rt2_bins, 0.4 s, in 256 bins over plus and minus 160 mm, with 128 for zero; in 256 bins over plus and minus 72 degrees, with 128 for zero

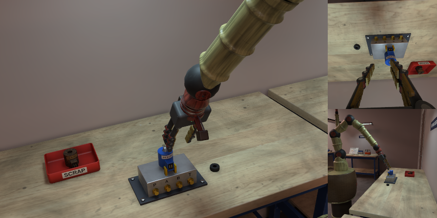R 585 -33 168, 49 -17 -86, 35 94 1, 52. Camera -47 556 720, 68 -58 -46, -67 -74 -5

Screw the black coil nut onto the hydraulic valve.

0 120 69 125 134 146 130 154
